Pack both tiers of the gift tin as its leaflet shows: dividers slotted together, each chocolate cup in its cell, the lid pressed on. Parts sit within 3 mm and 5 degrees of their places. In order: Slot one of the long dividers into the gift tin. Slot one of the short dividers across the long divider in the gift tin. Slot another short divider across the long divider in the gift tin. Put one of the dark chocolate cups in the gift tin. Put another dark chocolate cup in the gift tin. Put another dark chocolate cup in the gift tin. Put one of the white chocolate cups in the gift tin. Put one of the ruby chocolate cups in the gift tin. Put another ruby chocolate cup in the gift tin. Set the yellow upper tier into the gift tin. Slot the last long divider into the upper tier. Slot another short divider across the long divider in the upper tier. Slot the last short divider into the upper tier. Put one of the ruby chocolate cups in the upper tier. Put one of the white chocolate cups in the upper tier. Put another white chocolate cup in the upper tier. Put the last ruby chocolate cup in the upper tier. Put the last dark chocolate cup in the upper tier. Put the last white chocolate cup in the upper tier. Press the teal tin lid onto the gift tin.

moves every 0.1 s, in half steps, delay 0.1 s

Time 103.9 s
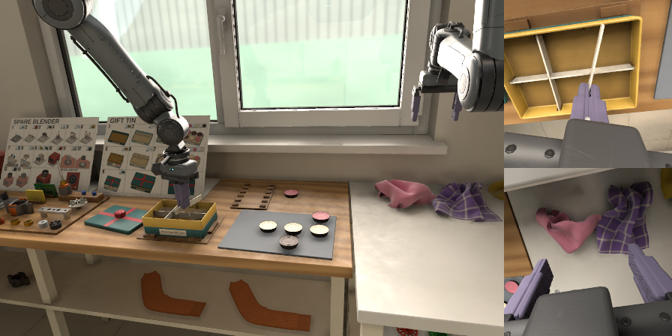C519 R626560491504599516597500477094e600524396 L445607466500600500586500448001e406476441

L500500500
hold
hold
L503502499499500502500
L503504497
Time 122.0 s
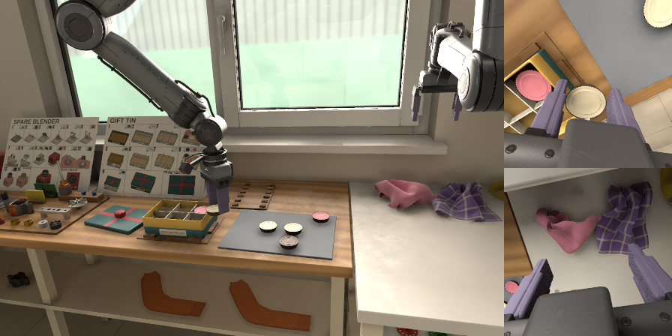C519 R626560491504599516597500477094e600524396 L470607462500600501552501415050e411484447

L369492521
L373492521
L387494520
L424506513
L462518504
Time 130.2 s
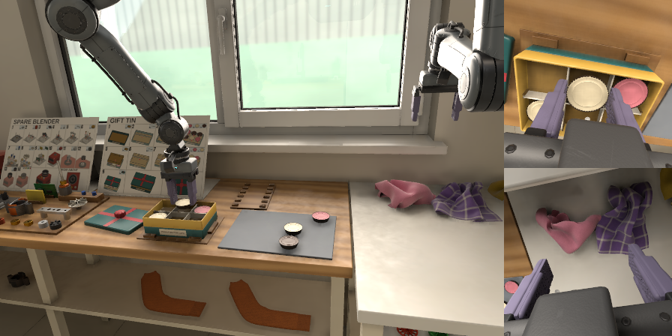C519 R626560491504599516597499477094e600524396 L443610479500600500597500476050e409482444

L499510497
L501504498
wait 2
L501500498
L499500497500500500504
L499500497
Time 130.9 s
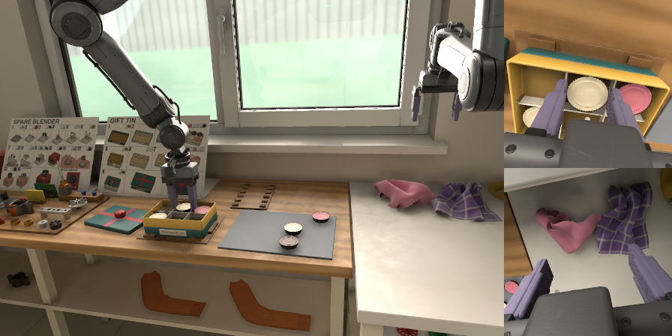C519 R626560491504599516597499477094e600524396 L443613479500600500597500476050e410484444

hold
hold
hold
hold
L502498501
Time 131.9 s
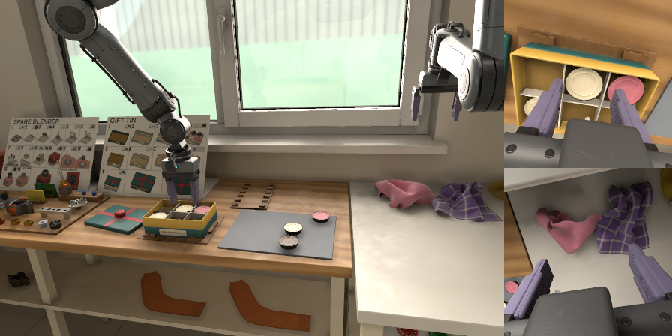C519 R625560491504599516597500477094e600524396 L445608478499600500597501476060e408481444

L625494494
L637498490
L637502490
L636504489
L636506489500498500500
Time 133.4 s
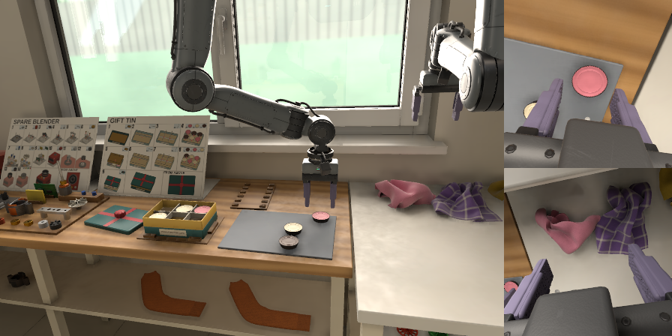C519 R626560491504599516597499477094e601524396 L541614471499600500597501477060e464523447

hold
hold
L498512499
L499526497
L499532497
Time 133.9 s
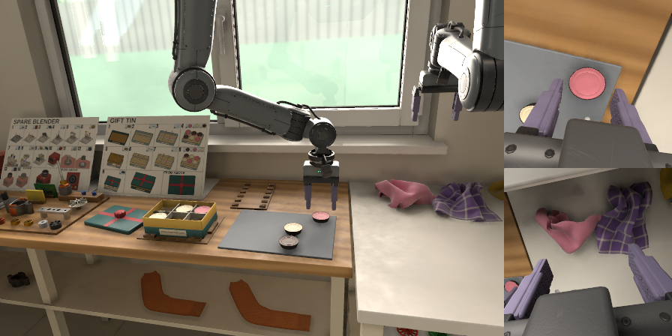C519 R626560491504599516597499477094e600524396 L542615471500600500597500477060e465523448

L498530499
L499518502
hold
L501500498
L501500498500500500487
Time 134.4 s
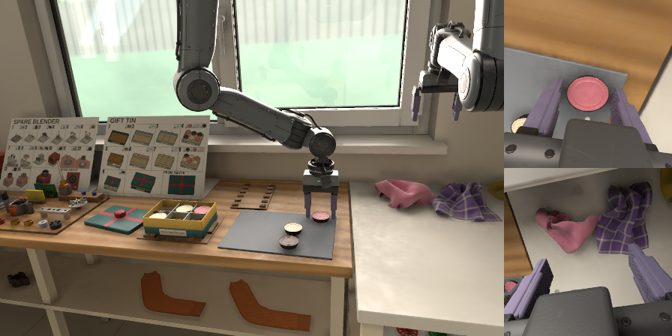C519 R626560491504599516597499477094e601524396 L541622471500600500597500477060e467524450

hold
L500500500
hold
hold
hold
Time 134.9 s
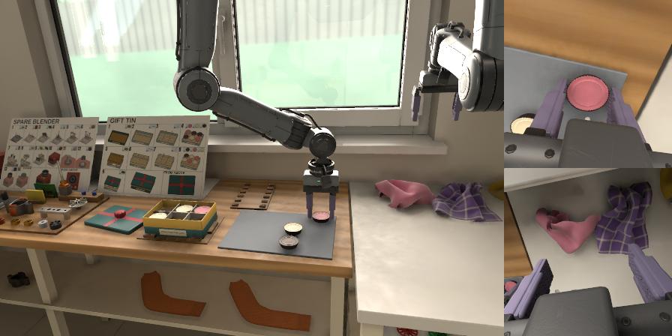C519 R626560491504599516597499477094e600524396 L541622470500600500597500477050e467524450

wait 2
L500486500
L497468501
L477452499
L447444498
L410458492e417476471
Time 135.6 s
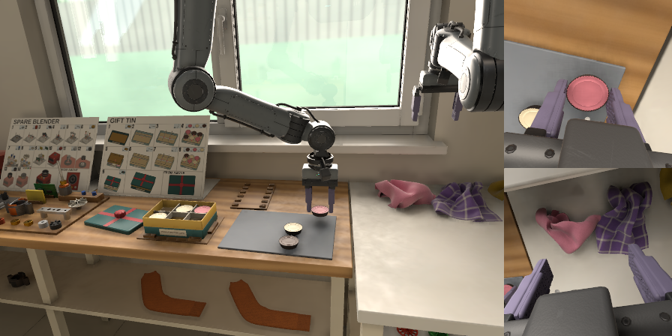C519 R626560491504599516597499477094e600524396 L540615470500600500597500477050e463523447

L385478487e401464478
L376490487e400454482
L378494488
L378496493
L376496494
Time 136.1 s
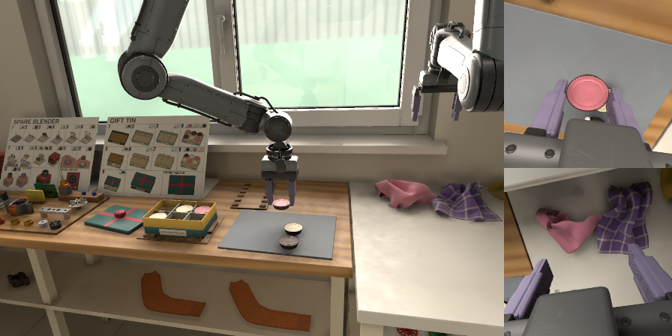C519 R626560491504599516597500477094e600524396 L510608468500600500597500477050e437512441

L376494494
L377494494e424424513
L379492495
L377492496
L377492494
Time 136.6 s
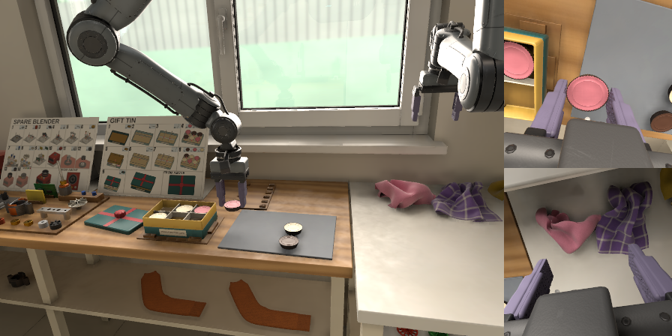C519 R626560491504599516597500477094e600524396 L479607466500600500597500477050e416492442

L380492493
L387496492
L399500494
L429508494
L461514495
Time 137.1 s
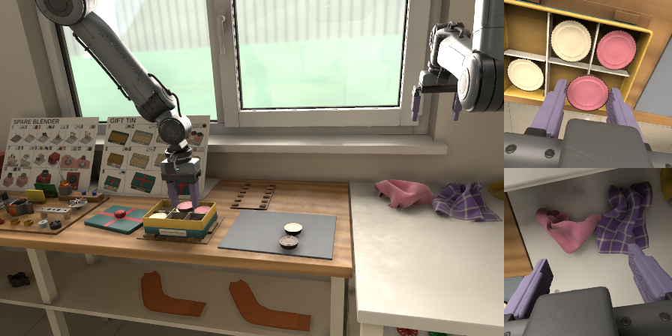C519 R626560491504599516597500477094e600524396 L445605465500600500597500477050e405473446

L487512495
L496504499
hold
hold
L503510499
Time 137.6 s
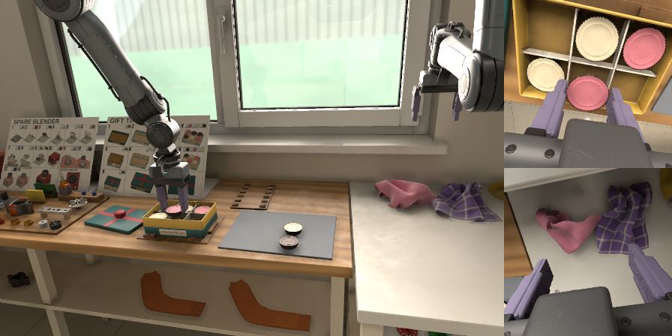C519 R626560491504599516597499477094e601524396 L439607464500600500597500477050e404472446

L503520499
L503522499
L499518502
L499512502
hold
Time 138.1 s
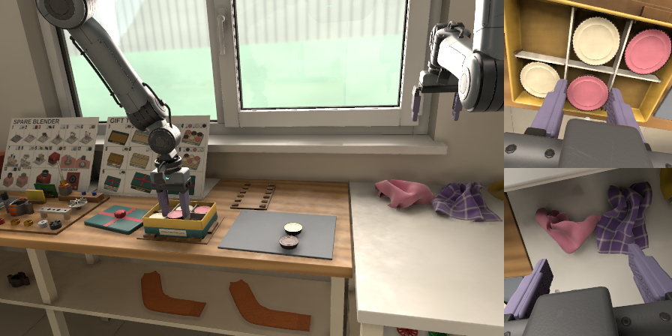C519 R626560491504599516597499477094e601524396 L440612464500600500597500477050e406476444

hold
hold
L500500500500500500515
L500500500500500500504
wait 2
L500492500
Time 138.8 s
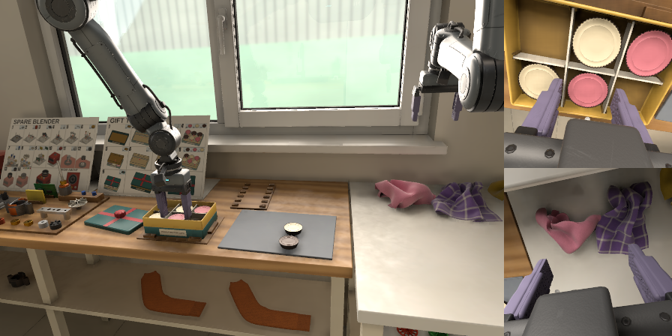C519 R626560491504599516597499477094e600524396 L440612464500600500597500477063e406477444

L500480500
L517476496500496500506
L542480486500490500500
L575490474500480500500
L602496465500470500500
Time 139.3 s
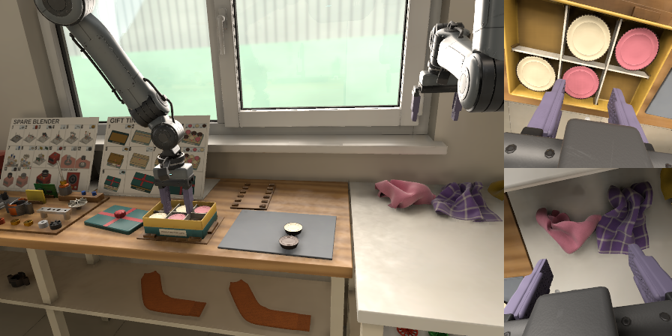C519 R626560491504599516597500477094e600524396 L444608463500600500598500480054e405475445

L619498459500466500500e531556461
L627500456500464500500e540566453
L627506456500464500500e552572445
L629510456500464500500e561574444
L626508459500464500500e567568451
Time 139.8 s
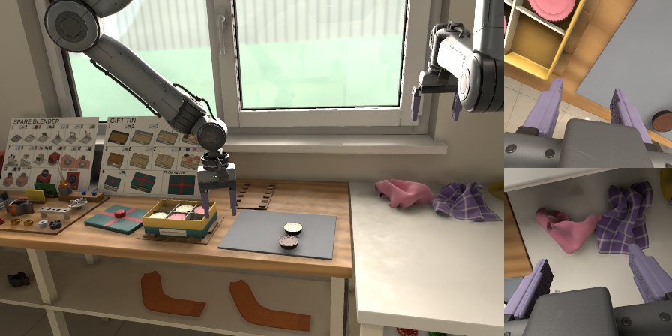C519 R626560491504599516597499477094e601524396 L472607453500600500600500509060e415490433

L620504457500464500500e567562460
L611506454500464500500
L606512456500466500500
L587518466502474501500
L555526481502484501500
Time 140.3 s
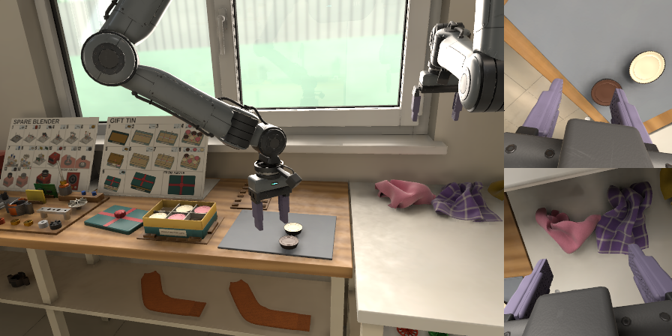C519 R626560491504599516597499477094e601524396 L508610439500600499589501545060e434508422

L524524492500492500500
hold
L501502498
hold
hold
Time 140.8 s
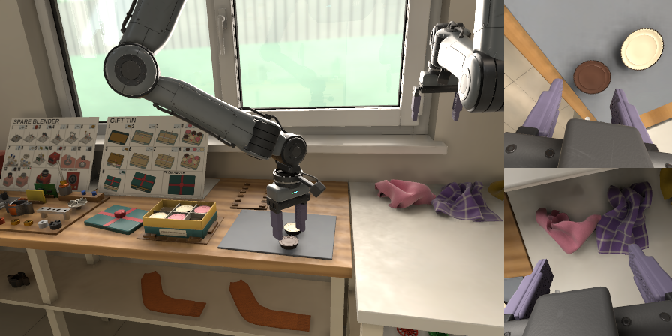C519 R626560491504599516597499477094e601524396 L516614436499600500585501552060e442512421

L503514499
L505528498
L509534499
L506534500
L502520501
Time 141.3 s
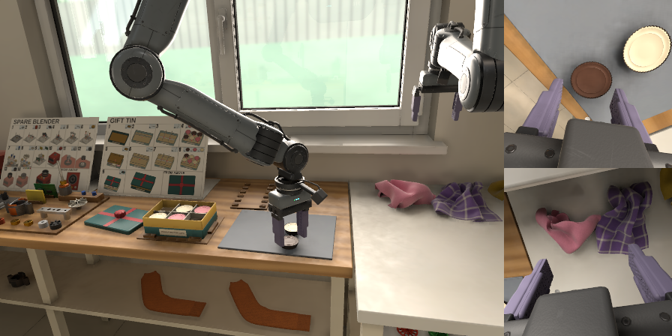C519 R626560491504599516597499477094e601524396 L517620436499600499585501552060e445514420

Le500500506
hold
L500500500500500500487
hold
L500500500
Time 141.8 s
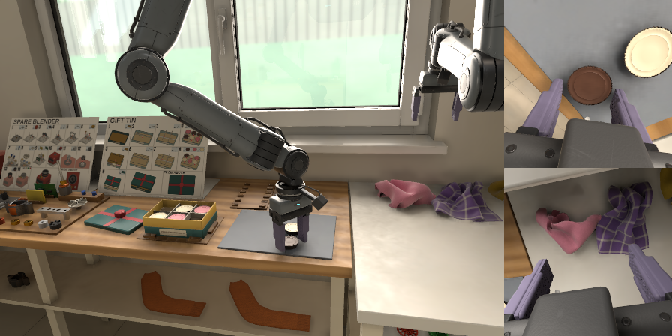C519 R626560491504599516597499477094e600524396 L518622436499600500585501552060e446515421

hold
hold
hold
L500484500
L495464502
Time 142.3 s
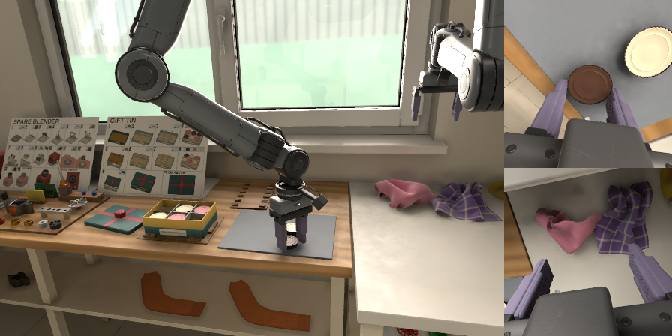C519 R626560491504599516597499477094e600524396 L518622436499600499585501552050e447515421

L470444512
L443436525
L413452541e425448494
L393472552e429442489
L383488557e441444487
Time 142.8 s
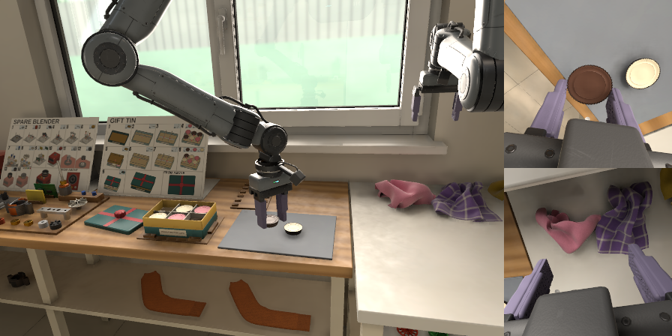C519 R626560491504599516597499477094e600524396 L503608443499600500585501552050e433506420

L382496554e448448496
L381496556e451452511
L379494560e453454520
L379494562e456456530
L379494562e459456538
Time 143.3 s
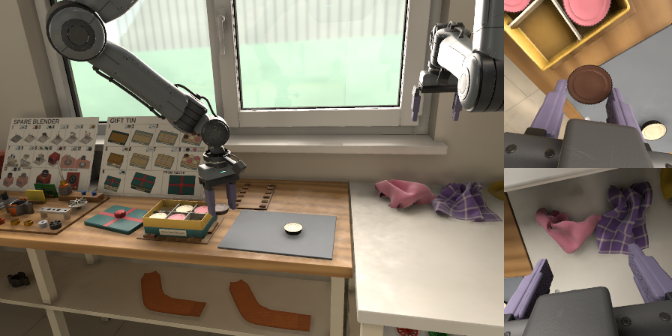C519 R626560491504599516597500477094e600524396 L470606459500600500585500552050e418492421

L382492559e461456538
L386492554e468460537
L392498554e477470536
L404506552e487482533
L433516538
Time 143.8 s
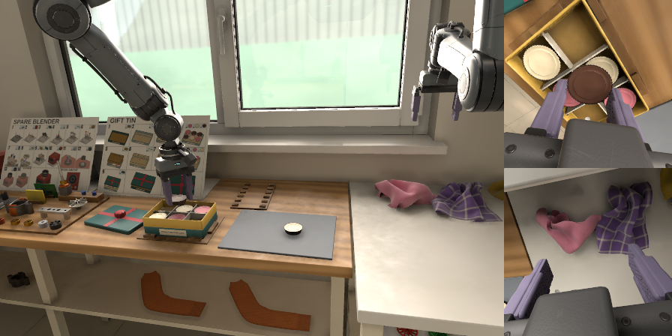C519 R626560491504599516597500477094e600524396 L439605475500600499585501552050e409481431

L462522519
L485516505
hold
hold
hold
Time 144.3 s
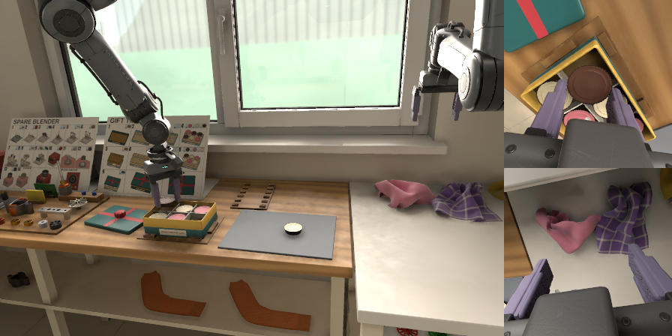C519 R626560491504599516597499477094e600524396 L431609479499600499585501552050e409482435

L500508500
L498516499
L498518499
L498516499
L500510500
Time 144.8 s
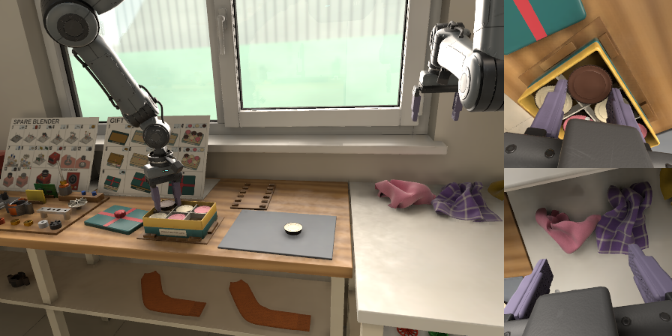C519 R626560491504599516597499477094e600524396 L431612478499600499585501552050e410484434

hold
hold
hold
L500500500500500500504
hold
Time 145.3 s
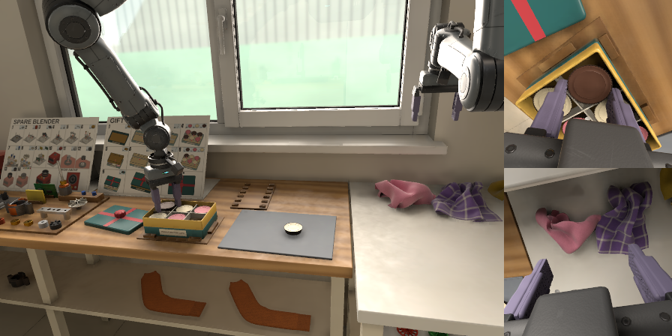C519 R626560491504599516597499477094e600524396 L431613478499600500585501552050e411485434

hold
hold
hold
hold
L500498500
L500486500
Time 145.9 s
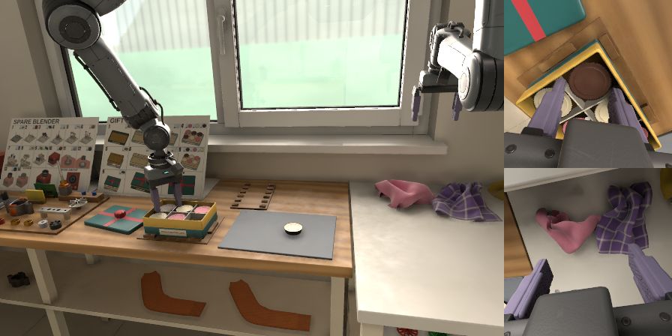C519 R626560491504599516597499477094e600524396 L431612478499600500585501552054e411485434

L504474500500500500506
L527472496
L556478490
L585490480
L608498472
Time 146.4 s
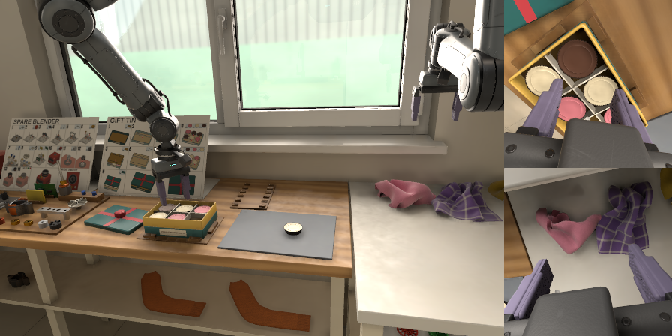C519 R626560491504599516597499477094e600524396 L439607477499600500585501552060e410483433

L619502470
L619502470e534546479
L617504471e539548483
L617506471e548550482
L622506473e554552483
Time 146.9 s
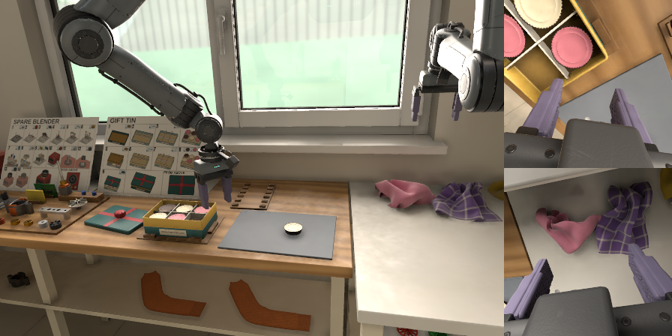C519 R626560491504599516597499477094e601524396 L472607469499600500585501552060e418494427

L626504475e558554491
L624504476e558552499
L621506477e558548510
L614514478e558548521
L604520483e558544527
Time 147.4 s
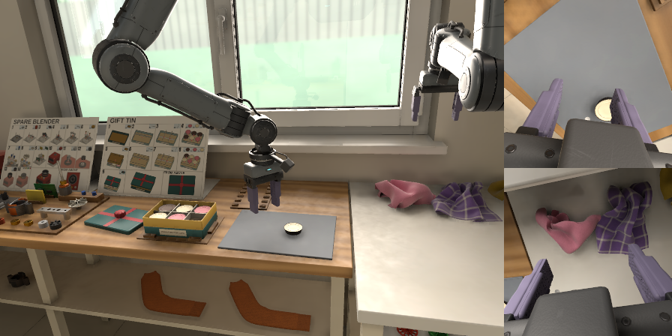C519 R626560491504599516597499477094e601524396 L506609461499600499585501552060e434509426

L570526487
L536526491
L511516494
hold
hold
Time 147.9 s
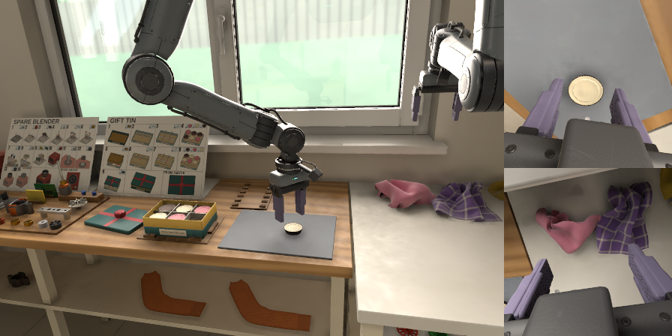C519 R626560491504599516597499477094e601524396 L519614459499600500585501552060e445516431

hold
hold
L499516497
L499530497
L501534498
L500530500
